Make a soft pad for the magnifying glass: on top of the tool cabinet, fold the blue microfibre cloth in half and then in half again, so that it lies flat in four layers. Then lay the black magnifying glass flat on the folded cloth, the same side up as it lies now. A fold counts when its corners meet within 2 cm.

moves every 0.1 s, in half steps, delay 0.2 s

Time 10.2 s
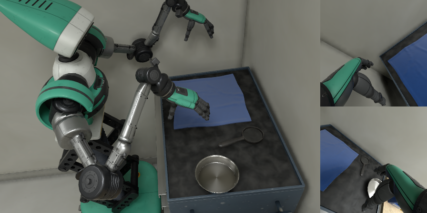C543 R501670416499600500600501504096t515488623i521606624m504606625r487607622l472604602e437667355 L523670540501600500400501496096t515512623i521394624m504394625r487393622l472396602e453690556

hold
R500494500e498492498 L498494500
R498480500e493472495 L498480500e498480500
R498464500e489452496 L498462500e494462501
R498450500e490442498 L498450500e494450501
R498442500e494442499 L498442500e496444501
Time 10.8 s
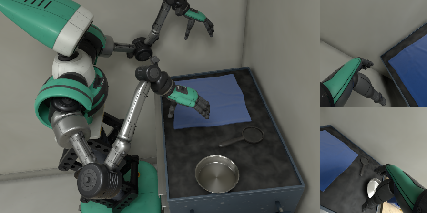C543 R501668416499600500600501504096t515488623i521606624m504606625r487607622l472604602e437664355 L523667540501600500400501496096t515512623i521394624m504394625r487393622l472396602e453688556

R498448500e496448501 L500450500e496448501
R500458500e494452499 L500458500e494454501
R502460500e492454499 L502462500e492458501
R502460500e492454499 L502462500e492458501
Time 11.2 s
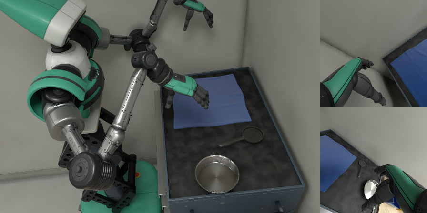C543 R501656416499600500600501504096t515488623i521606624m504606625r487607622l472604602e435652354 L523656540501600500400501496096t515512623i521394624m504394625r487393622l472396602e452677556

R500460500e494452499 L500460500e494456501
R500464500e492454497 L500464500e494460501
R500472500e489458496 L500472500e490468501
Re492472497 Le492482501
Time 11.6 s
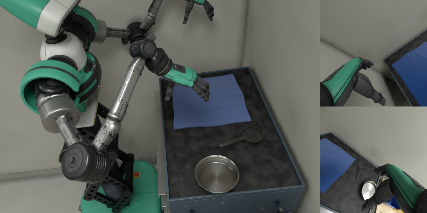C543 R501648416499600500600501504096t515488623i521606624m504606625r487607622l472604602e434642354 L523648540501600500400501496096t515512623i521394624m504394625r487393622l472396602e451667556

hold
hold
hold
hold
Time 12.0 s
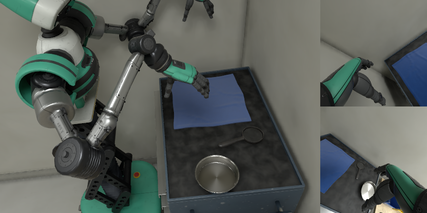C543 R501646416499600500600501504096t515488623i521606624m504606625r487607622l472604602e433636354 L523646540501600500400501496096t515512623i521394624m504394625r487393622l472396602e449663556

hold
R500498502502500500500
R501500508504500499500
R502502516510500501500
R506504525516502502500e500498500
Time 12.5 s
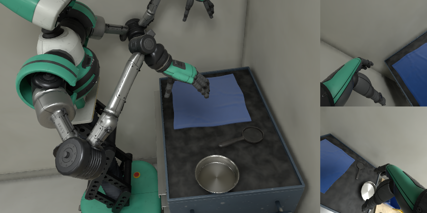C543 R501646416499600500600501504096t515488623i521606624m504606625r487607622l472604602e433637354 L523645540501600500400501496096t515512623i521394624m504394625r487393622l472396602e449663556

R507506533522504501500e498498498
R506506542529504502500e495500497
R505508550537504505500e498506500
R508504557543506506500e495504497
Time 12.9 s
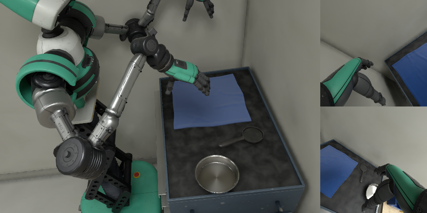C543 R502646422499599511600501503096t515488623i521606624m504606625r487607622l472604602e433637354 L523645539501600500400501496096t515512623i521394624m504394625r487393622l472396602e449663556

R507504564550510509500e498504500
R506498568556512512500e496506499
R506492570561514517500e495504497
R506486570568516520500e496504499
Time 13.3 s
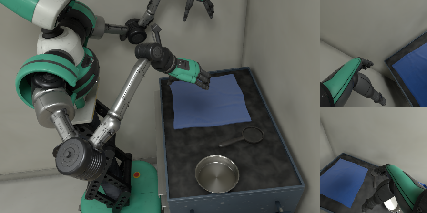C543 R503648435495591540600506499096t515488623i521606624m504606625r487607622l472604602e433638354 L523645540501600500400501496096t515512623i521394624m504394625r487393622l472396602e449663556

R508480568573518526500e496508499
R509470561577522531500e493504497
R514464553582524538500e493506497
R520458540587526544500e496508501
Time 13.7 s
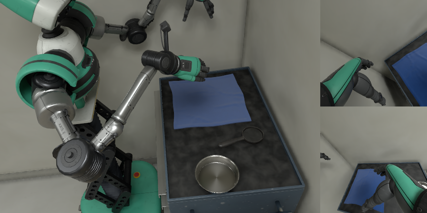C543 R504644451490561578597523494096t515488623i521606624m504606625r487607622l472604602e432639354 L523645540501600500400501496096t515512623i521394624m504394625r487393622l472396602e449663556

R530456526592526549500e493508497
R538456509595528553500e493506497
R545456491602528560500e496512501
R544456485609524567500
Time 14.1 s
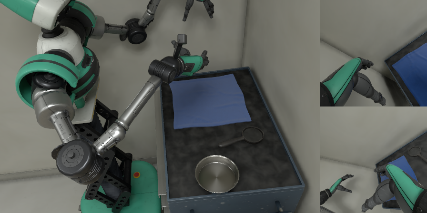C543 R509634461497502600584554501096t515488623i521606624m504606625r487607622l472604602e432640354 L523645540501600500400501496096t515512623i521394624m504394625r487393622l472396602e449663556

R544460483613516570500
R547474477612514572500
R555500464608516575500e509548521
R561530451602520578500e505554523
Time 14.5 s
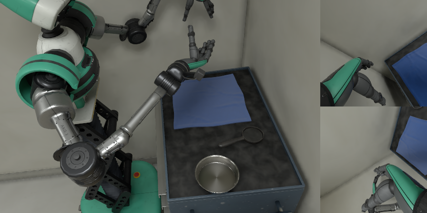C543 R520622458529438573554573541096t515488623i521606624m504606625r487607622l472604602e432646355 L523645539501600500400501496096t515512623i521394624m504394625r487393622l472396602e449663556

R562568442599522584500e500560526
R556602443596526587500e498558527
R541634449590530590500e494556529
R522660460585530595500e488556528
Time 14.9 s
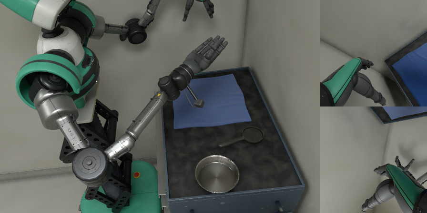C543 R534627446576436513526548584096t515488623i521606624m504606625r487607622l472604602e433656360 L523645540501600500400501496096t515512623i521394624m504394625r487393622l472396602e449663556

R496676474579530597500e484554529
R472682490575532598500e484552531
R466654505577536594500e503536532
R480596515572542578500e529512530
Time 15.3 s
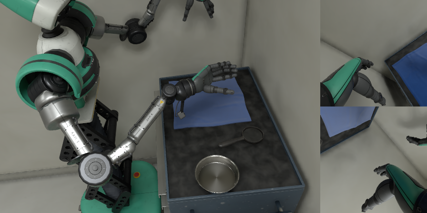C543 R540662436596505472528508596096t515488623i521606624m504606625r487607622l472604602e431668366 L523645540501600500400501496096t515512623i521394624m504394625r487393622l472396602e449663556

R497542521563544559500e547490527
R507512521555544546500e550478525
R507502521551546541500e548474523
R501496520544544538500e546474522
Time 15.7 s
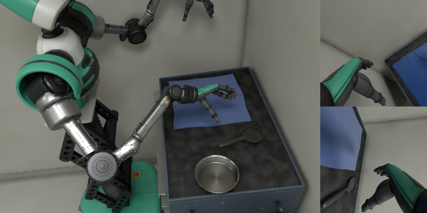C543 R535688438564570468557485581096t515488623i521606624m504606625r487607622l472604602e435672372 L523645539501600500400501496096t515512623i521394624m504394625r487393622l472396602e449663556

R499492518539542533500e541474520
R498488516533542530500e537472519
R498486516528540526500e533472519
R498484514524536523500e529474516
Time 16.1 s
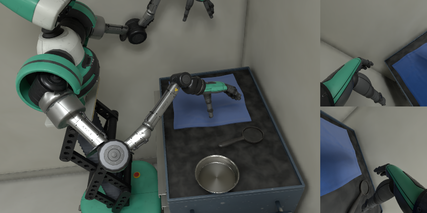C543 R534689442532593480584483552096t515488623i521606624m504606625r487607622l472604602e445666377 L523645540501600500400501496096t515512623i521394624m504394625r487393622l472396602e449663556

R498486512521534519500e524476515
R498486510516530516500e522478513
R497486508514526514500e518480512
R497488507512522510500e516484510
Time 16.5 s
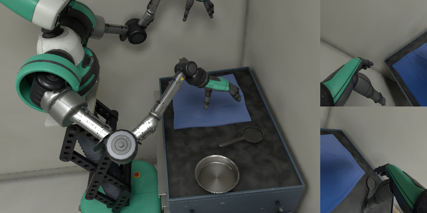C543 R533686446511599491597491524096t515488623i521606624m504606625r487607622l472604602e451661380 L523645540501600500400501496096t515512623i521394624m504394625r487393622l472396602e449663556

R497488505507516507500e511486506
R498492502505512505500e509490505
R500494502503508504500
hold
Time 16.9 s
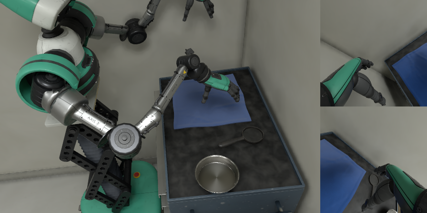C543 R532684448502600499600498508096t515488623i521606624m504606625r487607622l472604602e454657382 L523645540501600500400501496096t515512623i521394624m504394625r487393622l472396602e449663556

hold
hold
L508510497
L528542486
L556594467498498500500
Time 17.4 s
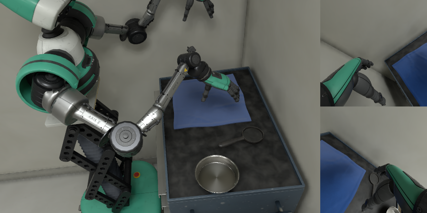C543 R532683448500600500600500504096t515488623i521606624m504606625r487607622l472604602e455656383 L523645540501600500400501496096t515512623i521394624m504394625r487393622l472396602e449663556

L574642451
L572668441500498502500
L554660441502500500500
L530620457
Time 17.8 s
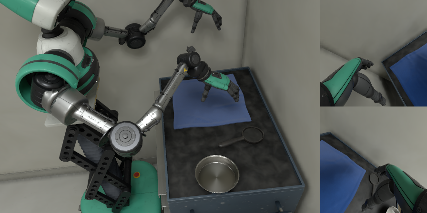C543 R532683448500600500600500504096t515488623i521606624m504606625r487607622l472604602e455656383 L533663534500600499400500495096t515512623i521394624m504394625r487393622l472396602e448669552

L511562478502502498500
R496498501 L501518492
L498502498
hold
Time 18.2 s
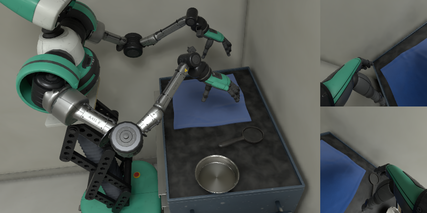C543 R532683448500600500600500504096t515488623i521606624m504606625r487607622l472604602e455656383 L541688525499600500400499496096t515512623i521394624m504394625r487393622l472396602e444676547

Lm500501500r500501500
R508506501t500506501i500494501m500494500r500494500l500496502 L504504499t500494501i500506501m500506500r500506500l500504502
R517518506t500511501i500489501m500488500r500488500l500491504 L508512497t500489501i500511501m500512500r500512500l500509504
R530530512t500511501i500488501m500488500r500488500 L513522494t500488501i500512501m500512500r500512500
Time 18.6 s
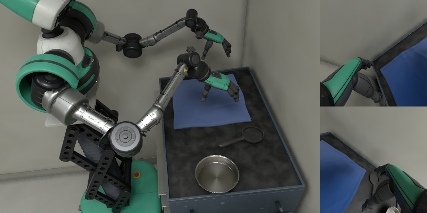C543 R532683448500600500600500504096t515488623i521606624m504606625r487607622l472604602e455656383 L541688524500600500400500496096t515512623i521394624m504394625r487393622l472396602e444676547

R543542516t500512500i500488500m500488500r500488500l500496502 L519532493t500487500i500512500m500512500r500512500l500504502
R549550517t500512500i500489500m500488500r500488500l501494503 L521538493t500488500i500511500m500512500r500512500l501505503
R551552517t500512500i500490500m500488500r500488500l501489503 L523538491t500488500i500511500m500512500r500512500l501510503
R549552517t500512500i500489500m500488500r500488500l500485502 L521538491t500488500i500511500m500512500r500512500l500515502
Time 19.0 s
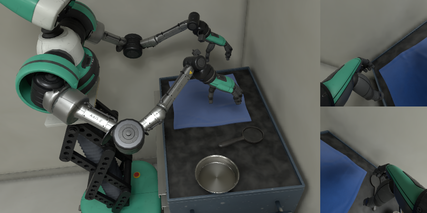C543 R538689450500600500600500504075t515501624i521591626m504592625r488592622l472596606e457658387 L544693523499600500400499496074t515498624i521409626m504408625r488408622l472404606e444676545

R547550515t500502500i500499500m500500499r500495500l500491500 L519538493t500497500i500501500m500501500r500505500l500510501
R540548512t500506500i500497500m500499500r500496500l500494500 L518540495t500493499i500503499m500501499r500504500l500507500e504494501
R531544507t500502500i500496500m500496500r500497500l500498500 L518538497t500499500i500504500m500504500r500502500l500502500e505492505
R521538505t500503500m500496501l500497500 L514534500t500497500m500505500l500503500e502496502
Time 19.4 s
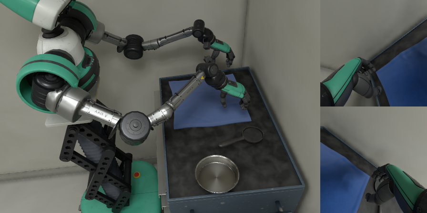C543 R548700453499600500600501504050t515514624i521579626m504579625r488578622l472581609e460659397 L549701522499600500400499496048t515485624i521421626m504421625r488422622l472419609e446676542

R512530502i500499500m499500500r500499500 L508528499i500501500m500499500l500501500e499500496
R504518501t500507499i500496499m500499499 L504516499t500492499i500503499m500500499
Rt500502500i500499500m500498500 Lt500501500i500501500m500500501
Rt500503500i500497500 Lt500498500i500503500m500502500
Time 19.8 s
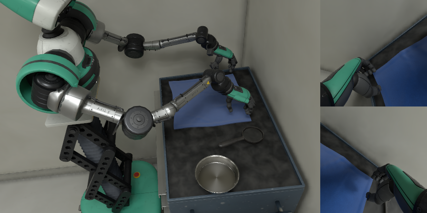C543 R554709455500600500600500504045t515517625i521576626m504578626r488576622l473578609e461660402 L552709521499600500400499496043t515482624i521425625m504424625r488424622l473422609e447674543

Rt500498500i500501500 L498500498t500503500i500499500
Lm500501500
L500500500t500502500i500498500e498506488
Le496512470
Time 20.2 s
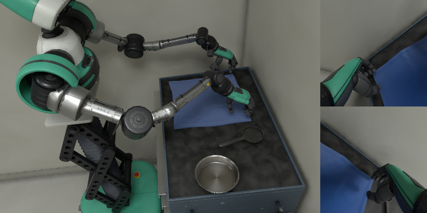C543 R554709455500600500600500504039t515520624i521573625m504576626r488576622l473577609e460661403 L552709521500600500400500496039t515480624i521427625m504424625r488424622l473422609e447674542

L500500498e496516456
Le495514450
R500500498 Le494512448
Le496508448
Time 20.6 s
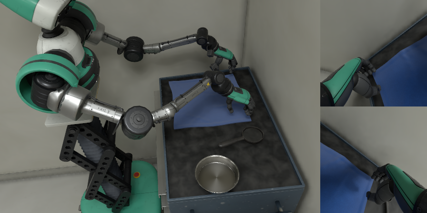C543 R554709455500600500600500504042t515519624i521575625m504576626r488576622l473577609e460661403 L552709521500600499400500496042t515482624i521425625m504424625r488424622l473422609e446676537

Le498504458
L498500498
hold
hold
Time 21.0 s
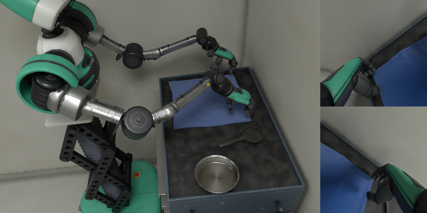C543 R554710455500600500600500504042t515519624i521575625m504576626r488576622l472577609e460661402 L552709521500600499400500496042t515482624i521425625m504424625r488424622l473422609e445678527

hold
R505512503 L504512501
R507524505 L508524501e503496518
R507534507 L510534501e504494528
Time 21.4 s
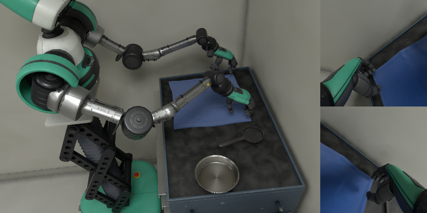C543 R554710455501600500600499504042t515519624i521575625m504576626r488576622l472577609e460661402 L552710521500600500400500496042t515482624i521425625m504424625r488424622l473422609e445678526

R507536505 L508538503e504496526
R505534503 L504532501e501498518
R500526500 L500522500e498500512
R500512498 L500512498
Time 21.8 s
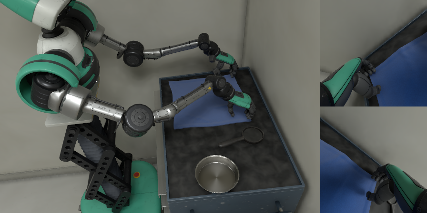C543 R555717456500600500600500504042t515519624i521575625m504576626r488576622l472577609e461662406 L554717521499600500400499496042t515482624i521425625m504425625r488424622l473422609e446677530

L498510500
hold
R502502500500500502500
Lt500500501i500499501
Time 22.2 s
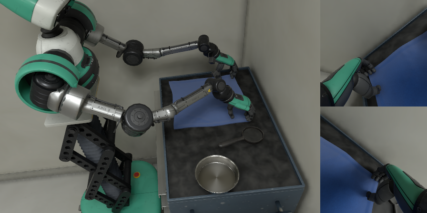C543 R555719456501600500600499504041t515519624i521575625m504576626r488576622l472577609e460663407 L554718521501600500400501496041t515482624i521425625m504425625r488424622l473422609e446677532

hold
Rm500499499
hold
R502502502 Li501499500
Ri500501500 Lm500499501
Li501498500
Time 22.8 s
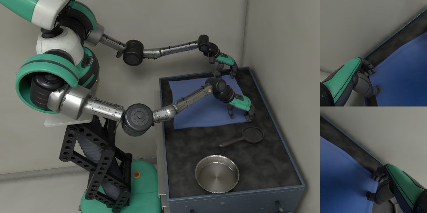C543 R555719456500600500600500504041t515519624i521575625m504575625r488576622l472577609e460662407 L554718521501600500400501496041t515482625i521426626m504425625r488424622l473422609e446677532

R502502500m500501501
Lt500500499
hold
Lm500498500
R502504500t499500501i500500501 Li500498500
R502508500
hold
R502508500
Ri501501500 Lr500502500l500502500
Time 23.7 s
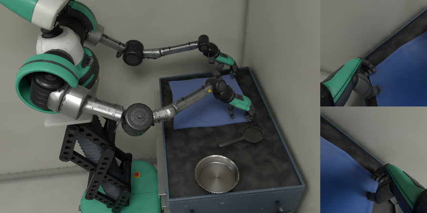C543 R555719456500600500600500504041t515518625i521574626m504575625r488576622l472577609e460662408 L554718521501600500400501496042t515481624i521425625m504425625r488424622l473422609e446677532

Lt500495500i500502500m500501500r500506500l500505500
Rt499500499 Lt501492500i500504500m500502500r500505500
R500508500t500507499i500494500m500495500r500495500l500494500 L500508500t501488498i500506499m500503499l500503500
R498506500t500506500 L496506501t501488498i500508499m500504500r500502500l500503500
R494506501t500505500i500493500m500495500r500495500l500494500 L494504499t501490498i500507499m500505500r500503500l500503500e496504513
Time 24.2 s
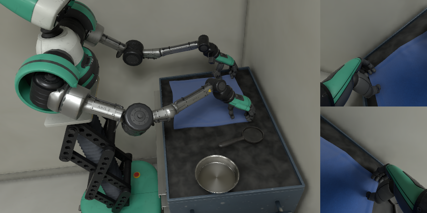C543 R555719456500600500600500504041t515518625i521574626m504575625r488576622l472577609e460662408 L554718521501600500400501496037t515478624i521426625m504425625r488429622l473426609e446677532

R492506499t500504500i500493499m500495500r500495500l500495500 L492504501t500493499i500506500m500504500r500504500l500504500e495504519
R492506499t500505500i500493500m500495500r500495500l500495500 L492504501t500495499i500505500m500504500r500504500l500504500e496504517
R494506499i500494500m500495500r500495500l500495500 L492504501t500496499i500505499m500504500r500504500l500504500e496502513
R494506499t501504500i500495500m500495500r500495500l500495500 L494504499t500496499i500504499m500504500r500504500l500504500e496502513
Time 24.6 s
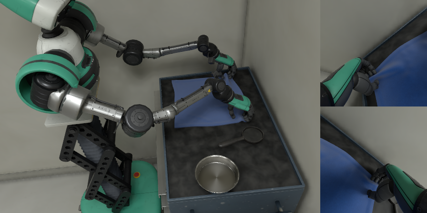C543 R555719456500600500600500504028t515525624i521567626m504569625r488569622l472570609e460663407 L553718521500600500400500496018t516466622i521434624m504431624r488432622l472430609e445678534

R492506497t501505500i500493500m500495500r500495500l500495500 L494504499i500504499m500503500r500503500l500503500e496502513
R492506499t500505500i500494500m500495500r500495500l500495500 L494504501t500497500m500502500r500503500l500503500e496502513
R494506499t500505500i500493500m500495500r500495500l500495500 L492502501m500502500e494502513
R494506499t500505500i500493499m500495500r500495500l500495500 L492502501t500497500i500503500r500502500l500502500e494500515
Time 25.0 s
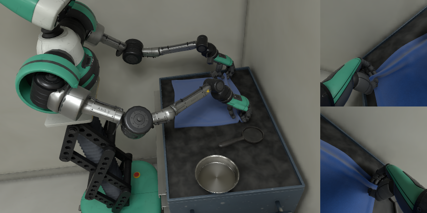C543 R553719456500600500600500504016t515530624i521560626m504562625r488563622l472563609e459664405 L552718521500600500400500496009t516461621i521439623m504436624r488437622l472435609e445678537

R492506499t500505500i500493499m500495500r500494500l500495500 L494502499m500502500r500502500l500502500e496500515
R492506499t500506500i500493499m500495500r500494500l500495500 L494502499t500497499i500504500r500502500l500502500e496500515
R492506497t500507499m500495500r500494500l501495500 L494502501t500496498m500502500r500502500l500502500e496500515
R492506497t500505499i499498499m500495500r500494500l501495500 L494502501t500495499i500504499m500502500r500502500l500502500e496500513
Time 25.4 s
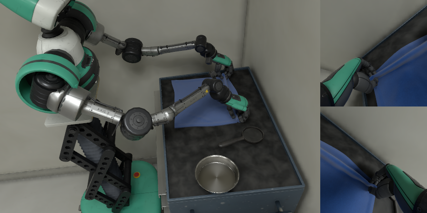C543 R552719456500600500600500504005t515534625i521553626m504556625r488556622l472557609e459664404 L550718521500600500400500496006t516460622i521440624m504438624r488440622l472438609e444678540

R493508497t500504499m500494500r500495500l500495500 L494502501e496500513
R494508499m500494499l500497500 L494504501i499505499m500502500e496500511
Rt501512497i500494498m500498498 Lt500494498r500501500l500501500e499500506
Rt502518495i500491497m500498498 Li500506499m500502500r500502500l500502500
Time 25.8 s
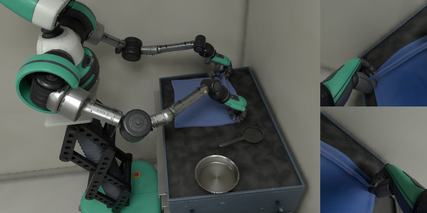C543 R551719456500600500600500504003t514533626i521551626m504551626r488549622l472550609e458665403 L549718521500600500400500496005t516460622i521440624m504440624r488442622l472440609e443678543

Rt502523493i499489496m500496497 Lm500502500
hold
Li499506498m500503499r500501500l500501500
R500504498 L500502500t500493497
